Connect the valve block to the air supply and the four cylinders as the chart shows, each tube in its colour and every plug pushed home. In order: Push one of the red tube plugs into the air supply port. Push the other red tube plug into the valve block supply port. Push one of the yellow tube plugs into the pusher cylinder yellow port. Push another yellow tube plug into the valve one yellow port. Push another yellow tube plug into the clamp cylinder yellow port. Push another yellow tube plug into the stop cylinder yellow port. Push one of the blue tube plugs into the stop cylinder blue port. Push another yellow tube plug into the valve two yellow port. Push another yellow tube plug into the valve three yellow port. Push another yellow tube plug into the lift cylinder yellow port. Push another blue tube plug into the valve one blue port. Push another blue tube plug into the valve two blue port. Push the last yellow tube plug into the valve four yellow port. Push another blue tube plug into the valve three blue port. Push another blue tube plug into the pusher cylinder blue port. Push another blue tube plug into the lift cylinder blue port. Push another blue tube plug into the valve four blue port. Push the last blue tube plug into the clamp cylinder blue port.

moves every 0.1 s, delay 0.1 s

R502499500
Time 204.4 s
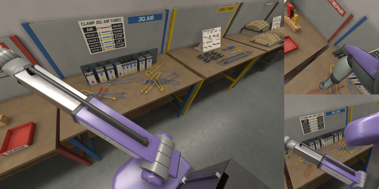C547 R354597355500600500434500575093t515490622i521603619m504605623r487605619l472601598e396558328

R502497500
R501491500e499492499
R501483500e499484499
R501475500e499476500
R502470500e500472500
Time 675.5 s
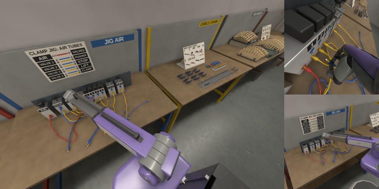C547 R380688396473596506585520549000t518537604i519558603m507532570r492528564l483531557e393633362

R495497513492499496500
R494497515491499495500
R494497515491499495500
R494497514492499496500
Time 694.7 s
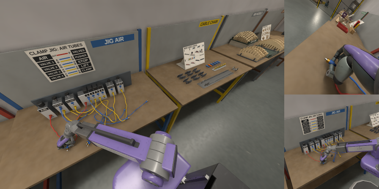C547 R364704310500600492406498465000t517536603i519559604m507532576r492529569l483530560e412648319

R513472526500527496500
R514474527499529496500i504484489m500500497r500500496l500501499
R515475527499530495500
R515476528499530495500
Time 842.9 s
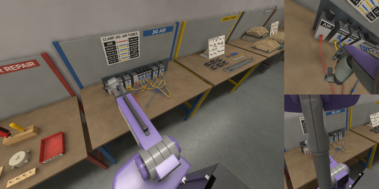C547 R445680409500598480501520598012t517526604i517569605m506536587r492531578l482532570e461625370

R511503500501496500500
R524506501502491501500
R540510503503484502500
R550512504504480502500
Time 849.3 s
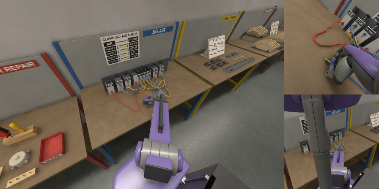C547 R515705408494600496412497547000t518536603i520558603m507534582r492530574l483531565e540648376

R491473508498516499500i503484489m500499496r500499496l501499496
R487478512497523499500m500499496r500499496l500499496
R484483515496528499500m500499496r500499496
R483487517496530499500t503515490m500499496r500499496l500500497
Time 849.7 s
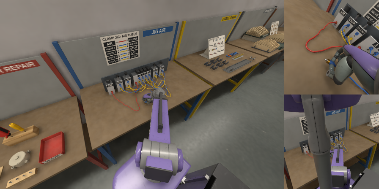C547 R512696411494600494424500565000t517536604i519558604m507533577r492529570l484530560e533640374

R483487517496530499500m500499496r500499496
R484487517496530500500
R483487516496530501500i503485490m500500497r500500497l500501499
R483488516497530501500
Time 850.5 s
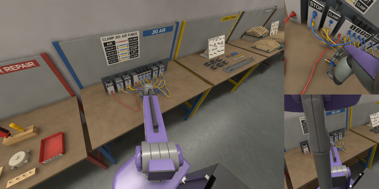C547 R499687423486598489492510599000t517536604i520558604m507532570r492528565l483531557e512631377

R484487516497531502500
R484488516497531503500
R483489516497530503500
R483490516498530503500
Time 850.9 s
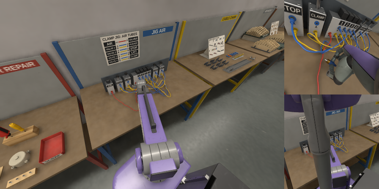C547 R493683429479597491530515594000t517537604i520558604m507533570r492529564l483531557e501627382

R482491516498530503500
R481492517498531504500
R479496522498530504500
R475502530499528503500
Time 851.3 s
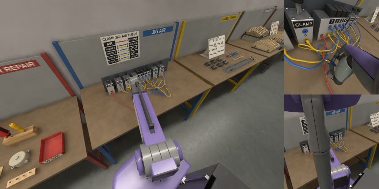C547 R486680436472596498563519575000t517537604i520558604m507533570r492529564l483531557e489625390

R474508535500524502500
R476511535500519501500
R482510529500513500500
R488507521500508500500
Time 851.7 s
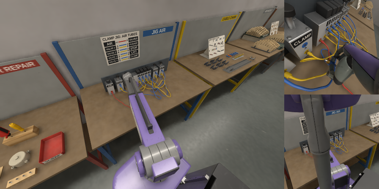C547 R476683449471595506581522554000t517537604i520558604m507533570r492529564l483531557e477628405

R493504512500505500500
hold
hold
Rt503515489r500500498
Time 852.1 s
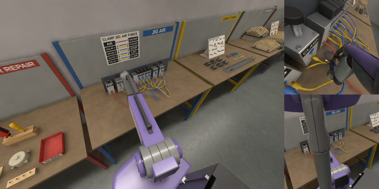C547 R474684453471596508585521549000t517537604i520558604m507533570r492529564l483531557e474629409

hold
hold
hold
R501499500
hold
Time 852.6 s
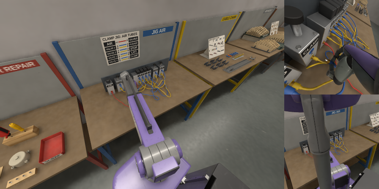C547 R474684453471596508585521549000t517537603i520558604m507533570r492529564l483531556e474629409

hold
R501499499
hold
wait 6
Rt503515489i502485491
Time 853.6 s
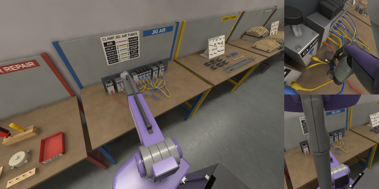C547 R474684453471596508585521549000t517537603i520558604m507533570r492529564l483531556e475629409

hold
hold
hold
hold
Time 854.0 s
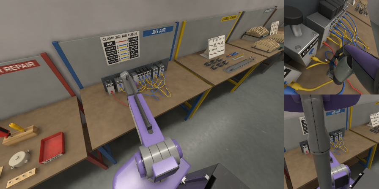C547 R474684453471596508585521549000t518537604i520559604m507533570r492529564l483531556e475629409

hold
hold
hold
hold
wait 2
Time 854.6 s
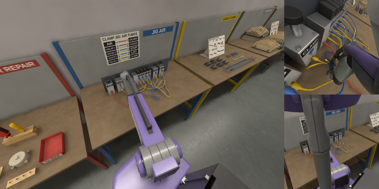C547 R474684453471596508585521549000t518537604i520559604m507533570r492529564l483531556e475629409

hold
hold
hold
hold
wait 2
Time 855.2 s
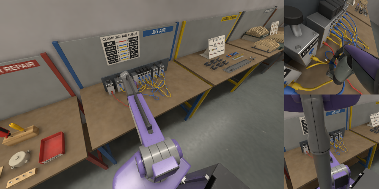C547 R474684453471596508585521549000t518537604i520559604m507533570r492529564l483531556e475629409

hold
hold
hold
hold
R496497506496499498500
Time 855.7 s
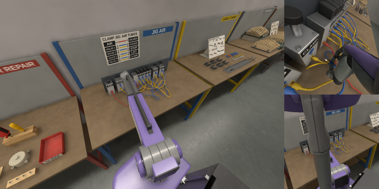C547 R474684453471596508585521549000t518537604i520558604m507533570r492529564l483531556e475629409

R492496514492498495500
R489495520490497494500
R489495521491497494500
R491496517493498496500
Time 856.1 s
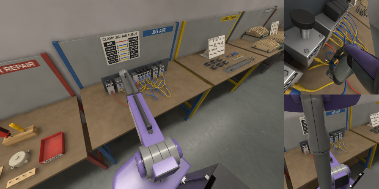C547 R471683458477597498584521549000t518537604i520558604m507533570r492529564l483531556e469627420

R494497512495499497500
R497498506
R499498503t503516487
hold
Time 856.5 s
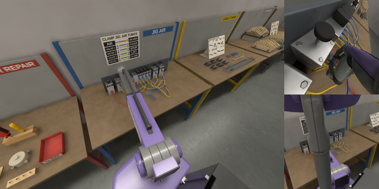C547 R469683462480598492585521549000t518537604i520558604m507533570r492529564l483531556e466626426

hold
hold
hold
hold
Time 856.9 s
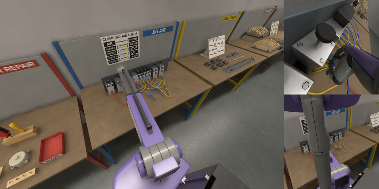C547 R469683463480598492585521549000t519537604i520558604m507533570r492529564l483531556e466626426

hold
hold
hold
R500498499
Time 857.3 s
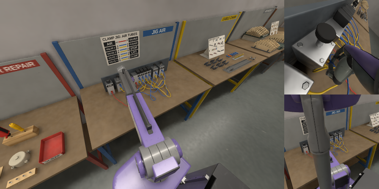C547 R469683463480598492585521549000t519537605i520558604m507533570r492529564l483531556e466626426

R501497499
hold
R501498499
hold
Rt501516486i502486492
hold
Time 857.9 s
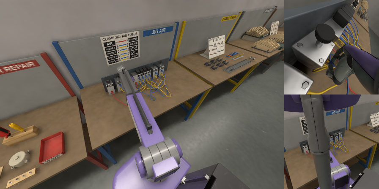C547 R469682462480598492585521549000t519537605i520558604m507533570r492529564l483531556e466626426

hold
hold
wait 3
R500498500
R499498501
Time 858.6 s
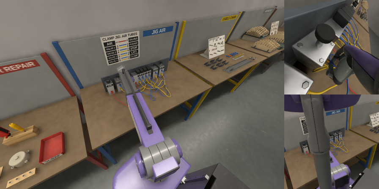C547 R469682462480598492585521549000t519537605i519558604m507533570r492529564l483531556e466626426

R499499502
R499499503
R499499503
R498499503
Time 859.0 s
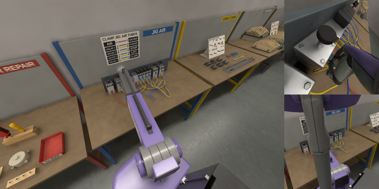C547 R468682463480598492585521549000t518537605i519558604m507533570r492529564l483531556e465626427

R499499502
R499499501
hold
Rt504516485i503486492
hold
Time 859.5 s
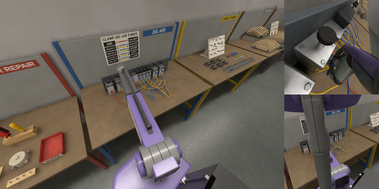C547 R468682464480598492585521549000t517537605i519558605m507533570r492529564l483531556e465626427

hold
R501499499
R502499497
R502500497
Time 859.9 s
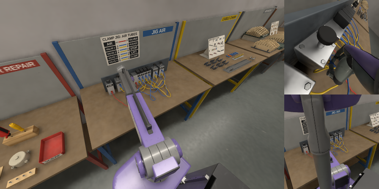C547 R468682463480598492585521549000t518537605i519558605m507533570r492529564l483531556e465626427

R502501498
hold
hold
hold
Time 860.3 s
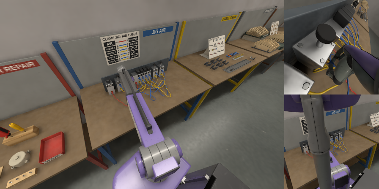C547 R469682463480598492585521549000t519537605i519558605m507533570r492529564l483531556e466626426

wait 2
R500499500
R499499501
R499499502
R499499503t501516484
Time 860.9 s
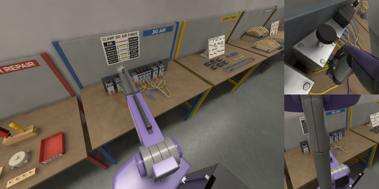C547 R469683463480598492585521549000t519537604i519558605m507533570r492529564l483531556e465626427

R499498503
hold
hold
hold
